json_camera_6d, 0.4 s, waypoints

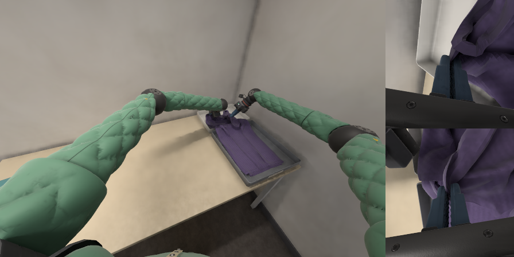R 298 -97 974, -55 60 58, 75 6 65, 5. L 151 -130 1093, -23 16 96, 27 96 -9, 3. Base. Camera 715, 0 -75 -66
{"right": {"position": [0.298, -0.097, 0.974], "rotation": [-0.353, -0.801, 0.484, 0.754, 0.062, 0.654], "gripper": 0.005}, "left": {"position": [0.151, -0.130, 1.093], "rotation": [0.935, -0.242, 0.261, 0.273, 0.958, -0.092], "gripper": 0.003}, "base": [0.000, 0.000, 0.000]}

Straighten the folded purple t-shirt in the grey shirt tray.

{"right": {"position": [0.361, -0.111, 0.984], "rotation": [-0.432, -0.771, 0.469, 0.848, -0.169, 0.503], "gripper": 0.007}, "left": {"position": [0.151, -0.130, 1.093], "rotation": [0.935, -0.241, 0.261, 0.273, 0.958, -0.091], "gripper": 0.001}, "base": [0.000, 0.000, 0.000]}
